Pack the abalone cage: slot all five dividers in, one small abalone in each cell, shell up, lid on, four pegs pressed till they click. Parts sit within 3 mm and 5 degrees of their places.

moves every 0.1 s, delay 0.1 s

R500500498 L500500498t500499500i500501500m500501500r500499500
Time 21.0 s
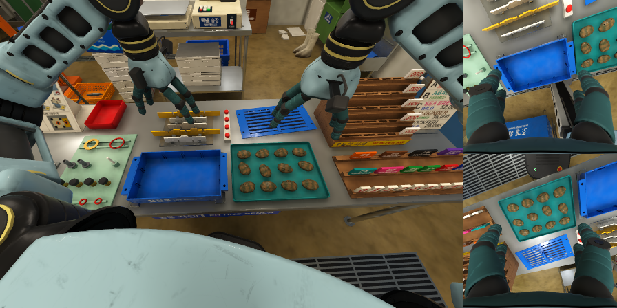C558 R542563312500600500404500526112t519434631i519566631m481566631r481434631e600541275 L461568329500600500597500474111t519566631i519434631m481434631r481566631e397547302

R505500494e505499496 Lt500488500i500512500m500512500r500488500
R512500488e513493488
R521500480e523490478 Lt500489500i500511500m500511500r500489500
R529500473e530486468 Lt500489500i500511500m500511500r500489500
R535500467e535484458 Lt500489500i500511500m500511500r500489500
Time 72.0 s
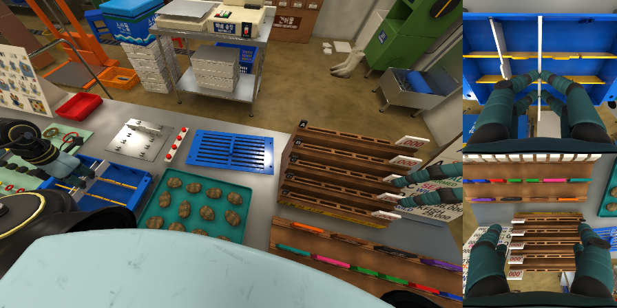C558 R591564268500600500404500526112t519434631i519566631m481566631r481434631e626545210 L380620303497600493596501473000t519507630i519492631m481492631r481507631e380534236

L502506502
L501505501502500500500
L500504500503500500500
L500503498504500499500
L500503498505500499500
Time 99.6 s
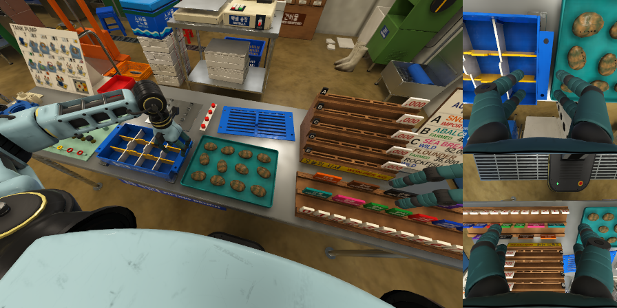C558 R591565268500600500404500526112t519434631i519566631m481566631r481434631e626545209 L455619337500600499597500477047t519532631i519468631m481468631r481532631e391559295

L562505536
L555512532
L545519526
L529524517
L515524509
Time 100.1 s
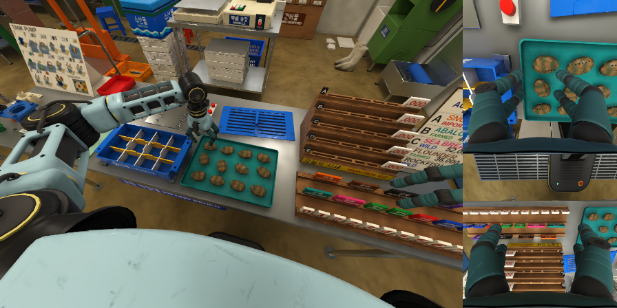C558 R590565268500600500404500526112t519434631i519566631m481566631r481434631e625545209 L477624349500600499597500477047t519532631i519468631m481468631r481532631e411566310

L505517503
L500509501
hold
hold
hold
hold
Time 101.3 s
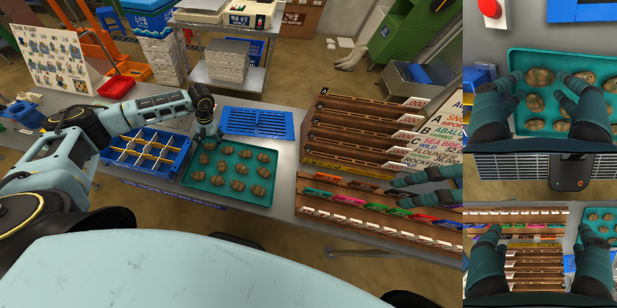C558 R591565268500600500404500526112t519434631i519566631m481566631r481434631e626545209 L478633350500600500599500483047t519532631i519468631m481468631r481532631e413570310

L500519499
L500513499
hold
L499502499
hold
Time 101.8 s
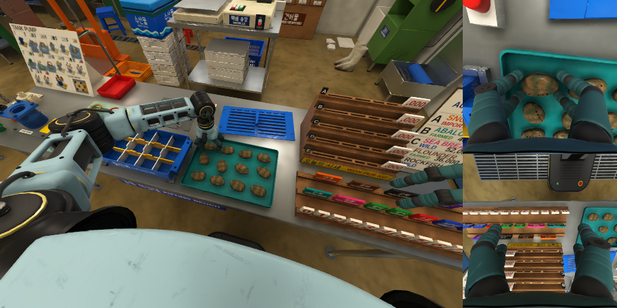C558 R591565268500600500404500526112t519434631i519566631m481566631r481434631e626545209 L478638351500600500599500483047t519532631i519468631m481468631r481532631e414571310

Lt500495500i500505500m500505500r500495500
hold
Lt500495500i500505500m500505500
Lt500495500i500505500m500505500r500495500
Lt500500499i500502500m500506500r500495500
Lt500498499i500503499m500503499r500497499
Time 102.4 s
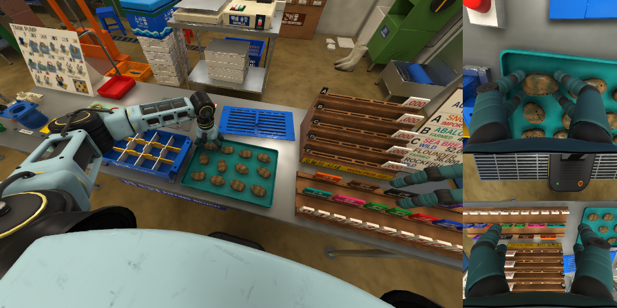C558 R591565268500600500404500526112t519434631i519566631m481566631r481434631e626545209 L478638351500600500599500483040t519527631i519471632m481471632r481529631e413571310

L499500499
L499494499
L499484499
L499470499
L495459499500500499500
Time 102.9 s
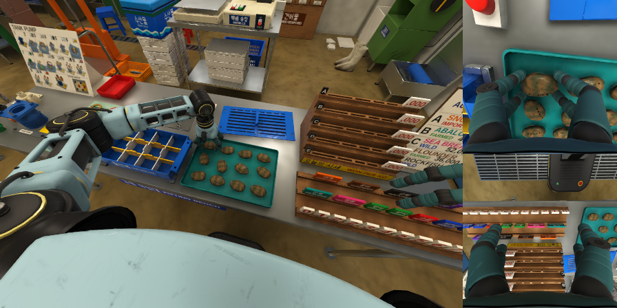C558 R591565268500600500404500526112t519434631i519566631m481566631r481434631e626545209 L478635350500600500599500483039t519527631i519472631m481472631r481529631e413571310

L481457499500500497500
L464461500501500494500
L448474500501500492500
L438486501501500490500
L434495501501499490500
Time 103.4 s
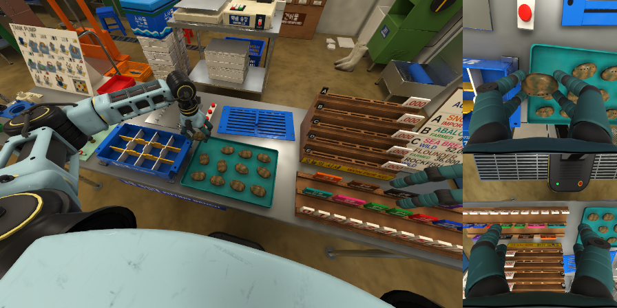C558 R591565268500600500404500526112t519434631i519566631m481566631r481434631e625545209 L467621351507600502598494483039t519527631i519472631m481472631r481528631e403564305

L436500501502499490500
L446508501502499492500
L459516500501500494500
L475521500
L487521499
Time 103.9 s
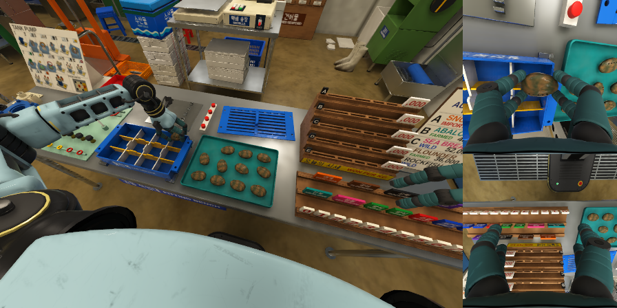C558 R591565268500600500404500526112t519434631i519566631m481566631r481434631e626545209 L444624352520598503597481483039t519527631i519472631m481472631r481528631e387559289

L495515499
hold
hold
L500500499501499500500
hold
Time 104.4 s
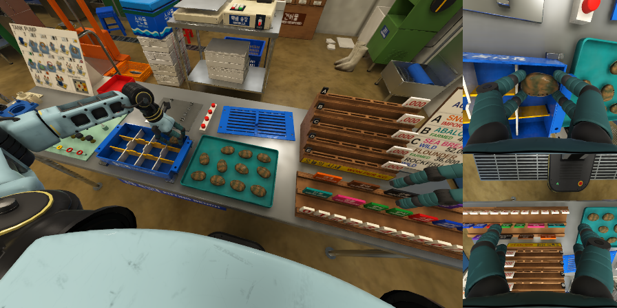C558 R591565268500600500404500526112t519434631i519566631m481566631r481434631e626545209 L443628352520598503597481483039t519527631i519472631m481472631r481528631e387559289

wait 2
Lt500499500r500499500
Li500501500m500501500
Lt500501500i500499500m500499500r500501500
Lt500503500i500496500m500496500r500503500
Lt500506500i500494500m500494500r500506500
Lt500517500i500482500m500483500r500517500
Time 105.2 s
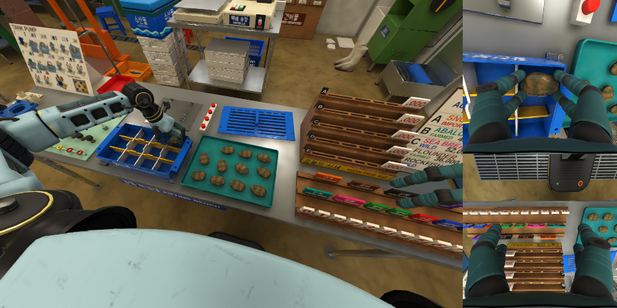C558 R591565268500600500404500526112t519434631i519566631m481566631r481434631e626545209 L443628352520598504597481484042t519529631i519470631m481470631r481530631e387559289

Li500485500m500485500
Lt500511500r500518500
Lr500519500
L502500498r500521499
Lr500522498
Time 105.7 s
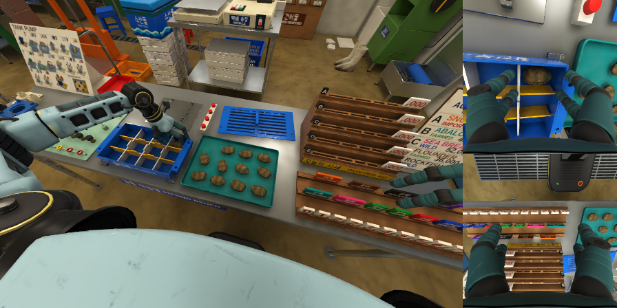C558 R591565268500600500404500526112t519434631i519566631m481566631r481434631e626545209 L443628352520598504597481484075t519546631i519454631m481455631r481535631e387559289

Lr500524498
L502500498500500500500r500514499
Lr500497500
L499499499r500491501
L500492499
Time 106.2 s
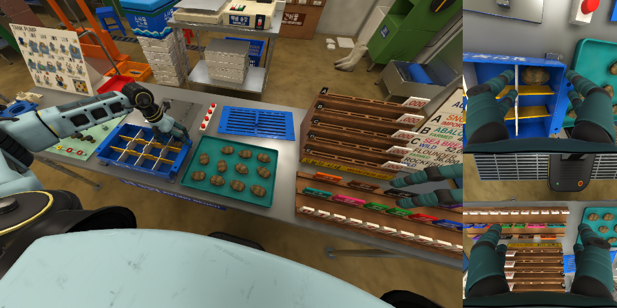C558 R591565268500600500404500526112t519434631i519566631m481566631r481434631e626545209 L443628352520598504597481484075t519546631i519454631m481454631r481553630e387559289

L502484498500501500500t500494500i500506500m500506500r500493501
L508479494501508501500t500488500i500512500m500512500r500487500
L514480490501516503500t500488500i500512500m500512500r500488500
L522487486502526504500t500495500i500505500m500505500r500488500
L528495483502533505500t500496500i500505500m500505500r500495500
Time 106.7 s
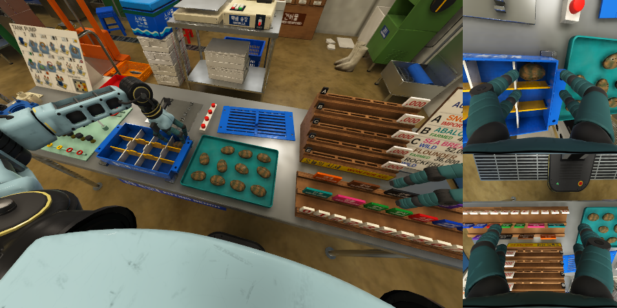C558 R591565268500600500404500526112t519434631i519566631m481566631r481434631e626545209 L446621350518598503595483473054t519535631i519464631m481464631r481538631e387558290

L531500481503537506500t500499500i500501500m500501500r500499500
L533502480502538506500t500498500i500503500m500503500r500499500e517507521
L534503479503539506500i500501500m500501500
L534503479503539506500t500498500i500503500m500503500r500497500
L534503479503539506500t500499500i500501500m500501500r500499500
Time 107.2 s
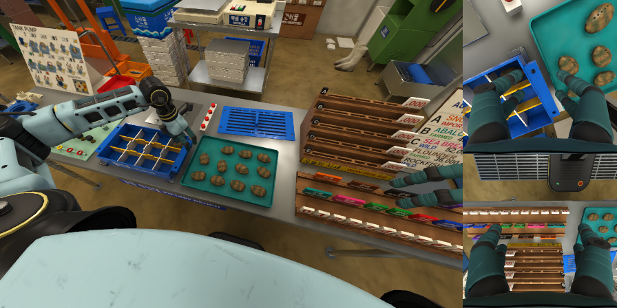C558 R591565268500600500404500526112t519434631i519566631m481566631r481434631e626545209 L459622342510599499569492428050t519533631i519466631m481467631r481534631e393561296

L533503480502538507500i500501500m500501500r500498500
L529506482502535506500r500499500
L524510485502530505500
L516514489501520503500
L510517492
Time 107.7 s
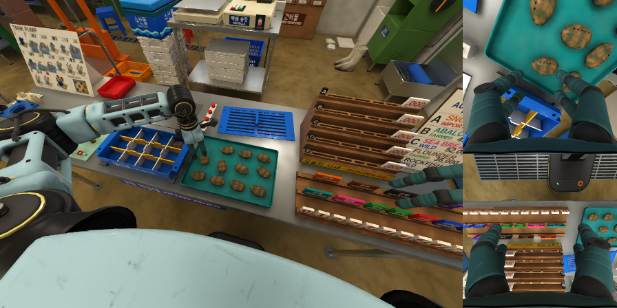C558 R591565268500600500404500526112t519434631i519566631m481566631r481434631e625545209 L471624335501600500526499404048t519532631i519467631m481468631r481532631e401565303

L505513495
hold
L500503499
hold
hold
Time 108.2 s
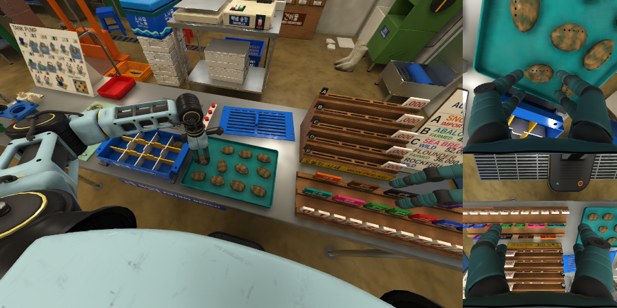C558 R591565268500600500404500526112t519434631i519566631m481566631r481434631e626545209 L473628334500600500521500402048t519532631i519467631m481468631r481532631e402567304

hold
L500506500501501500500
L500513501
L501519500
L500523500500501500500
L500522499
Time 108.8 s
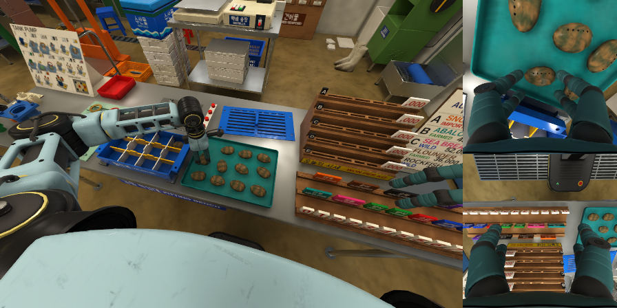C558 R591565268500600500404500526112t519434631i519566631m481566631r481434631e626545209 L473633334500600500520500402048t519532631i519467631m481468631r481532631e403569304

L499519499
L500512499
Lt500495500i500505500m500505500r500495500
L500502499
Lt500495500i500505500m500505500r500495500
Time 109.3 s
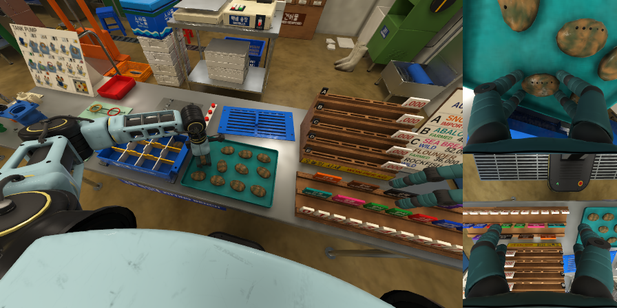C558 R591565268500600500404500526112t519434631i519566631m481566631r481434631e626545209 L473638335500600500519500402045t519530631i519469631m481470631r481531631e403570304

Lt500495500i500505500m500505500r500495500
Lt500495500i500505500m500501500r500495500
Lt500498499i500503499m500503499r500497499
hold
hold
L499500499
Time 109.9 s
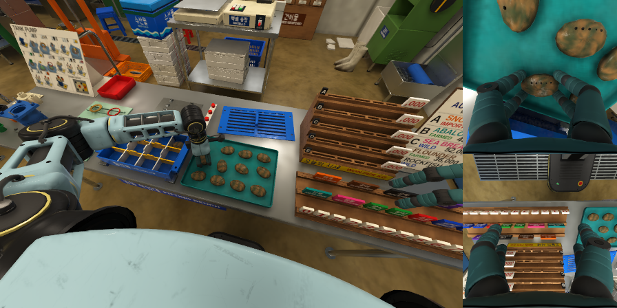C558 R591565268500600500404500526112t519434631i519566631m481566631r481434631e626545209 L473639335500600500519500402039t519528631i519472631m481472631r481529631e403570304

L499492499
L499481499
L497466499
L492455499500498500500
L475457498500491500500
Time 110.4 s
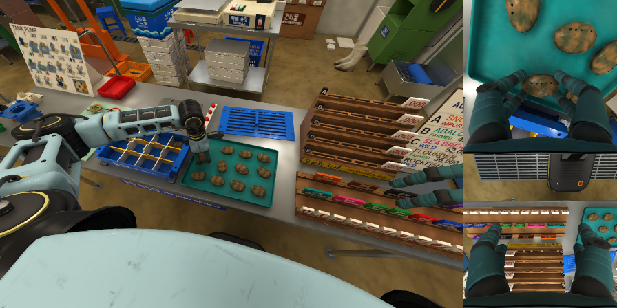C558 R591565268500600500404500526112t519434631i519566631m481566631r481434631e626545209 L472632334500600500520500402039t519528631i519472631m481472631r481529631e403569304

L456464497500482500500
L440478497500474500500
L430489496499471500500
L426497496499469500500
L425499496499469500500
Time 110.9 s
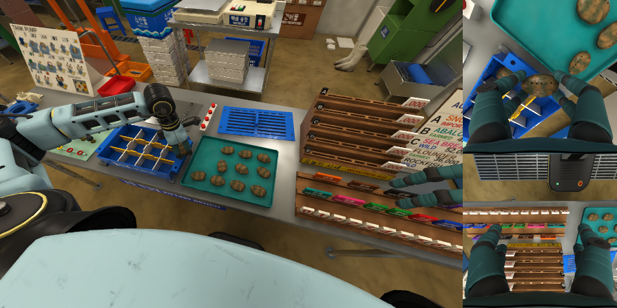C558 R591565268500600500404500526112t519434631i519566631m481566631r481434631e626545209 L449620334501600500551500414039t519528631i519472631m481472631r481529631e387558289

L425500496500469501500
L425500496500470501500
L425500497500470501500
L426500497500470500500
L428500496500470500500e493487470
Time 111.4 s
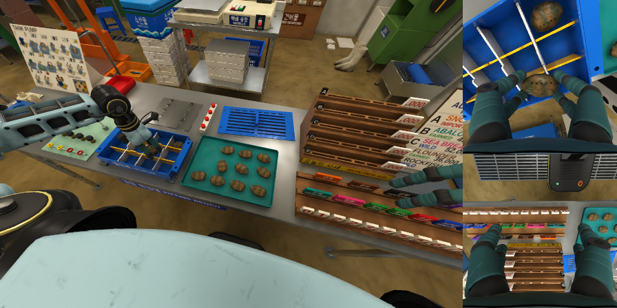C558 R591565268500600500404500526112t519434631i519566631m481566631r481434631e626545209 L419620334501600500582499443039t519528631i519472631m481472631r481529631e378547270

L433503496500472501500
L448512497500478501500
L463522497500485501500
L480527498
L491525498
